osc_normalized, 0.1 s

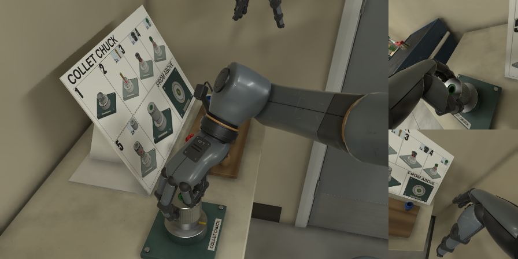R 606 -33 250, 0 0 -100, 100 0 0, 96, tips 17 -13 122, 29 106 124, 6 107 125, -18 107 121. L 493 458 89, 0 0 -100, -25 -97 0, 50, tips 17 -13 123, 27 -81 125, 6 -80 125, -14 -42 56. Camera 212 841 588, 46 -67 -59, -83 -56 -1

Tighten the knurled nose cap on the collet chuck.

[0.000, 0.000, 0.000, 0.000, 0.000, 0.000, -1.00, 0.000, 0.000, 0.000, 0.000, 0.000, 0.000, 0.000, 0.000, 0.000, 0.000, 0.000, 0.000, 0.000, 0.000, 0.000, 0.000, 0.000, 0.000, 0.25, 0.000, 0.000, 0.000, 0.000, 0.000, 0.000, 0.000, 0.000, 0.000, 0.000, 0.000, 0.000]
